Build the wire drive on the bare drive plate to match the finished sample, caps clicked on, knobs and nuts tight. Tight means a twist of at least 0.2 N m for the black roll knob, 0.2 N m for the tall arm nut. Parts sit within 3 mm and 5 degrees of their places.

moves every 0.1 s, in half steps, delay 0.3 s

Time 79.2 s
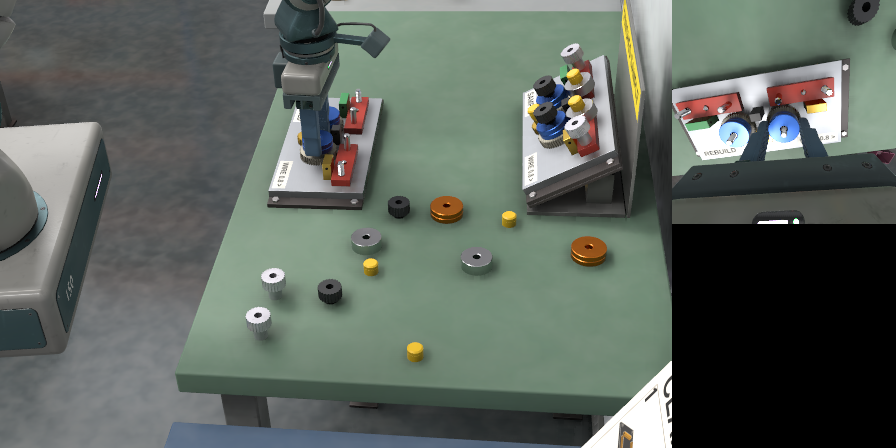C537 R484691541501600501479501402039e435562520

hold
R500500500498500499510
R500500500498500499507
R500498500500500500500
R500476500
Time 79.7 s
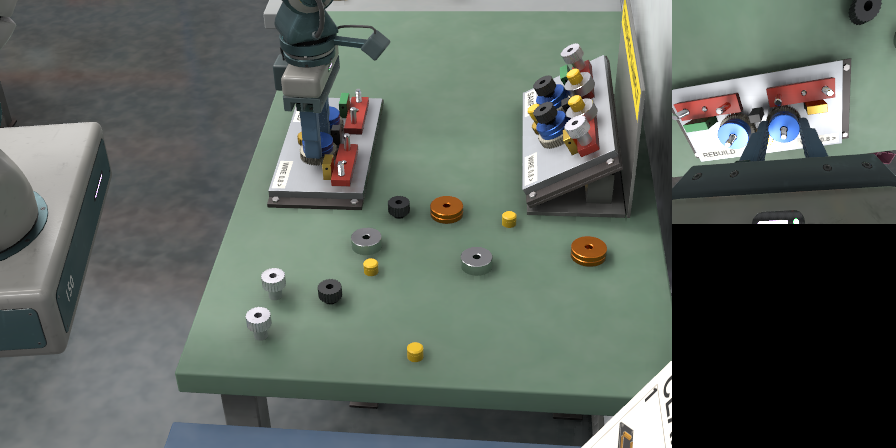C537 R484691541501600500479500402049e435562520

R501450498
R509442488
R521454474
R546472445500498500500
R566484421500496500500
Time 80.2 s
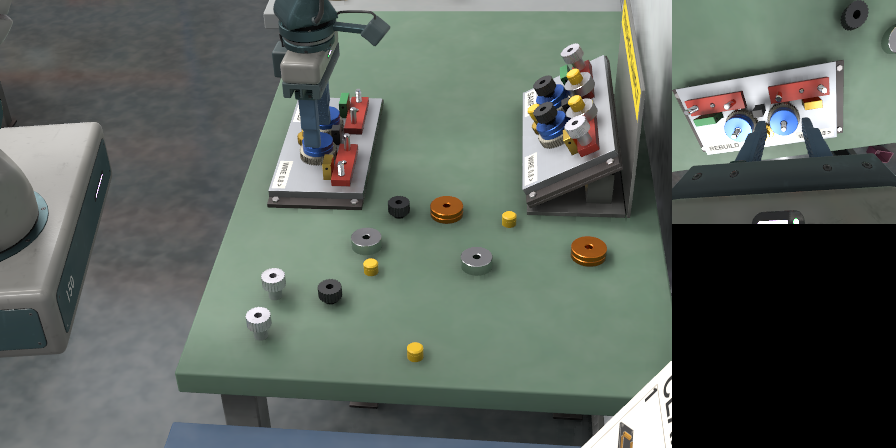C537 R485683540501600500479501402046e431558517

R577494404500496500500
R581500399500496500500
R583506399500496500500
R581508399500496500500
R580512401
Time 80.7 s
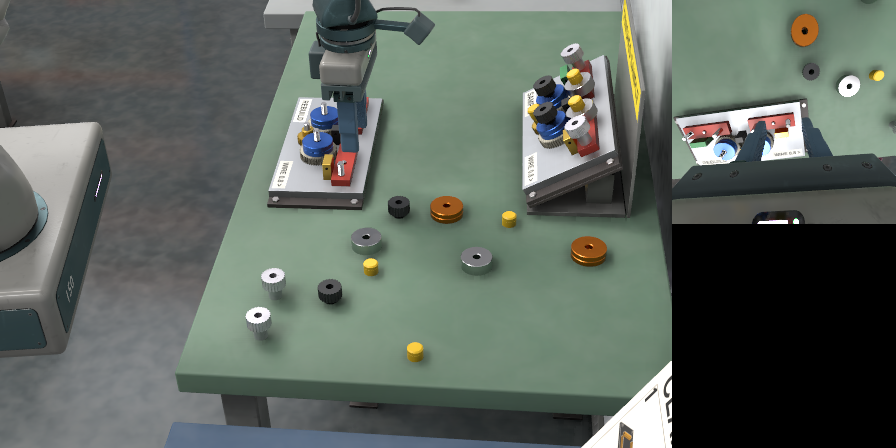C537 R501679520501600500482501402046e437560508

R580514401501496498500
R578518406
R571520412500496500500
R555522431
R538522453
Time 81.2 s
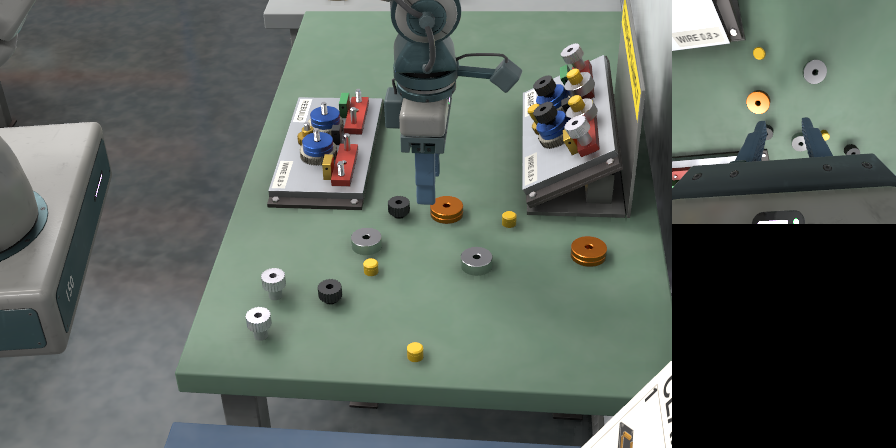C537 R521682494501600501485501401046e452569496

R518514477
R506506491499500497500
R500500500
hold
hold
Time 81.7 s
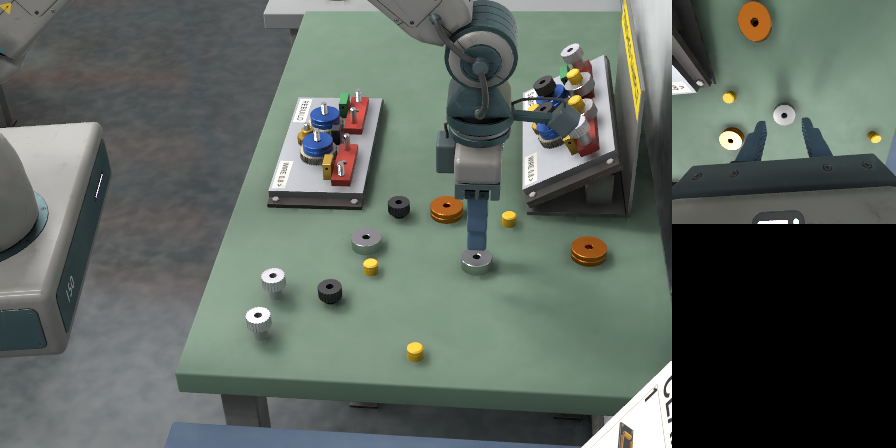C537 R530687483501600501486501401046e459575491

hold
R500516500500500500505
R500532500
R500542500
R500540500
R498532499
